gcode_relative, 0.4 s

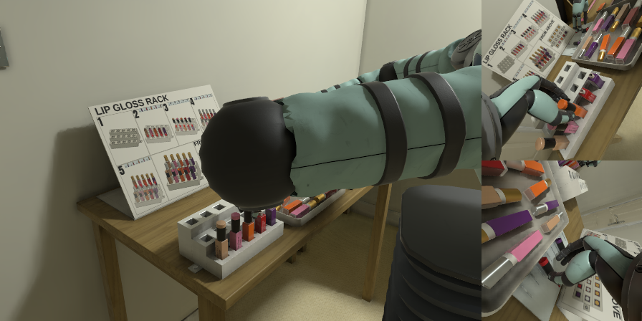R 564 -293 41, 35 -11 -93, 30 95 0, 25, tips 13 21 105, 18 59 105, 3 59 105. L 465 59 104, -3 1 -100, -81 59 3, 23, tips 13 -21 105, 18 -58 105, 4 -57 105. Base. Camera 224 652 466, 37 -85 -37, -92 -40 0

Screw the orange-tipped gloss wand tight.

T1 G91 G1 X0.1 Y-0.4 Z-0.2 A0.0 B0.0 C0.0 S25.5
T2 G91 G1 X2.1 Y-1.0 Z0.2 A0.0 B-0.7 C41.9 S23.0
